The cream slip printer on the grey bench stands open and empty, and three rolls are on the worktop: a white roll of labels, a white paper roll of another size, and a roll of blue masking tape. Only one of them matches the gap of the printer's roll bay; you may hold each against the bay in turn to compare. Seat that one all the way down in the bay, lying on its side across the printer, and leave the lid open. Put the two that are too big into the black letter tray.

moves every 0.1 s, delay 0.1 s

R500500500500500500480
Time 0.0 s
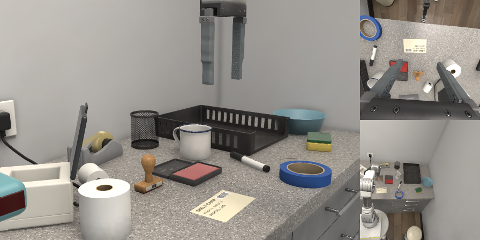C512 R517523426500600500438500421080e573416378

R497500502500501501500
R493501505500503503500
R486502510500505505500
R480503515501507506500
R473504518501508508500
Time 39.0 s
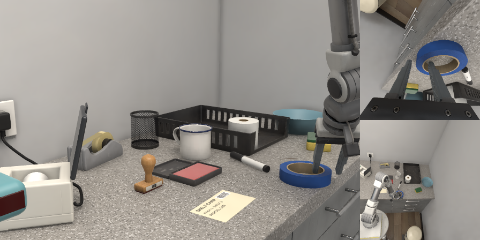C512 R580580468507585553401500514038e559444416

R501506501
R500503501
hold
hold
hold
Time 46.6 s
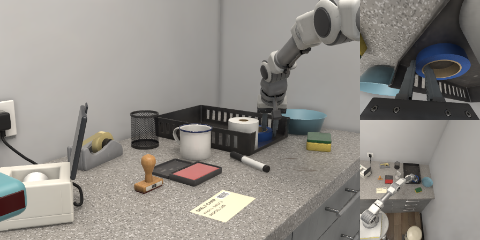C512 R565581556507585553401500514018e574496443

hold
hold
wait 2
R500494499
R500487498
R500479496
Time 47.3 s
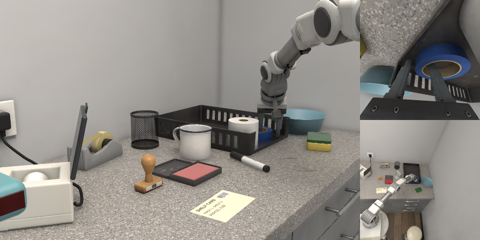C512 R565581556507584553401500514040e573496443

R500475493
R500471490
R499469487499500500500
R500469484498500500500
R502470480497500500500
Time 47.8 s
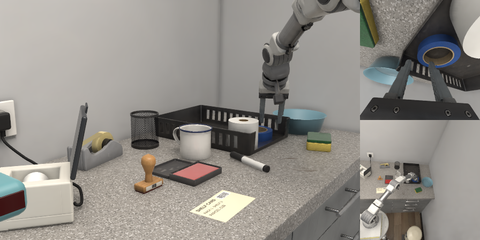C512 R565568552507584553401500514040e572480441

R503472477496500500500
R503474475495500501500
R504477473494500501500
R505479472494500501500
R505482474495500500500
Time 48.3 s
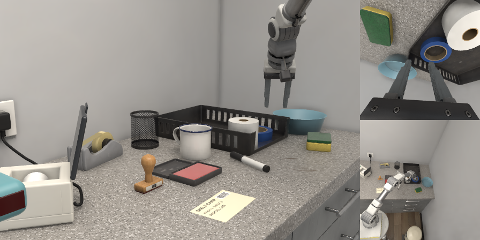C512 R567555541506588547401500514040e573461434

R506486477495500500500
R505492482496500500500
R504495488497500501500
R501498494
hold
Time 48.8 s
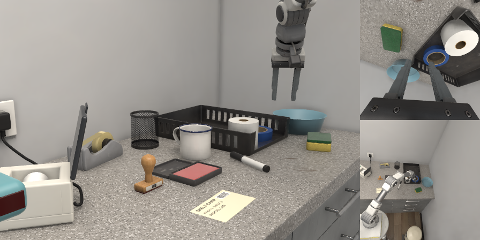C512 R569549530506591541401500514040e575451429

hold
R499500500
hold
hold
hold
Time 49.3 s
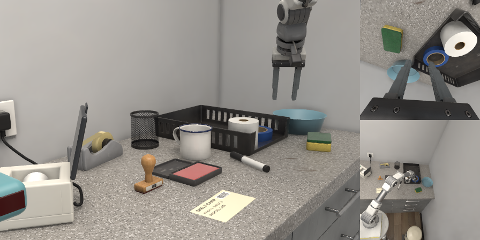C512 R569548530505591541401500514040e576451429

hold
hold
hold
hold
hold
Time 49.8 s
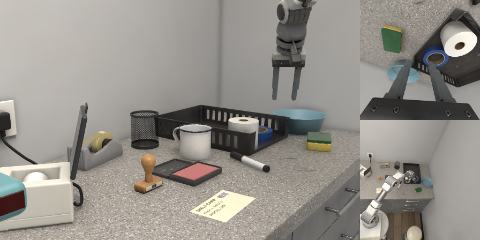C512 R569548530505591541401500514040e576451428

done
